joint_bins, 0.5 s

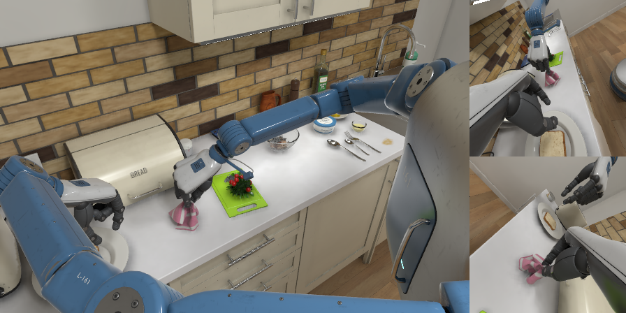R joints 25 64 -44 116 41 -47 4, 681 -349 999, 26 -19 -95, 75 66 7, 0, tips 15 56 178, 24 75 179, 9 64 90, -14 61 80, -31 59 73. L joints 74 2 -69 43 101 -83 -79, 826 -105 1095, 0 -1 -100, 41 91 -1, 20, tips 21 -37 177, 22 -96 178, 9 -62 105, -14 -57 94, -30 -55 85. Torso joints 568. Camera 370 439 1765, 16 -80 -58, -98 -19 -2

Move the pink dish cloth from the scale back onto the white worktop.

112 139 131 129 123 152 133 0 128 128 128 128 128 128 128 127 129 128 127 129 129 128 130 128 128 128 127 128 128 127 37 128 128 128 128 128 128 128 128 128 128 128 128 128 128 128 128
